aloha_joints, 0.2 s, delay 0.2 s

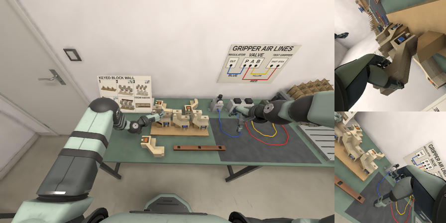R joints 171 13 -16 131 -3 -1 -20, 447 -301 314, 0 0 -100, 100 -1 0, 77, tips 12 -7 104, 18 81 107, 3 85 105, -10 85 102. L joints 102 -2 -12 85 -69 41 -132, 625 81 158, 95 -8 -30, 7 100 -4, 55, tips 13 -7 107, 18 -73 106, 4 -74 106, -11 -75 103. Torso joints 795. Base. Camera 134 1 727, 66 2 -75, 2 -100 0
[1.773, -0.034, -0.207, 1.482, -1.196, 0.724, -2.298, 0.68, 0.013, -0.007, 0.107, 0.018, -0.073, 0.106, 0.004, -0.074, 0.106, -0.011, -0.075, 0.103, 2.981, 0.227, -0.281, 2.280, -0.044, -0.022, -0.343, 0.96, 0.012, -0.007, 0.104, 0.018, 0.081, 0.107, 0.003, 0.085, 0.105, -0.010, 0.085, 0.102, 0.795, 0.000, 0.000, 0.000]

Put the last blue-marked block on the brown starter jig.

[1.739, -0.028, -0.211, 1.449, -1.212, 0.723, -2.315, 0.49, 0.015, -0.040, 0.102, 0.017, -0.048, 0.102, 0.003, -0.062, 0.104, -0.010, -0.069, 0.103, 2.982, 0.228, -0.282, 2.281, -0.044, -0.022, -0.344, 0.96, 0.012, -0.007, 0.105, 0.018, 0.085, 0.105, 0.004, 0.085, 0.106, -0.010, 0.086, 0.102, 0.796, 0.000, 0.000, 0.000]
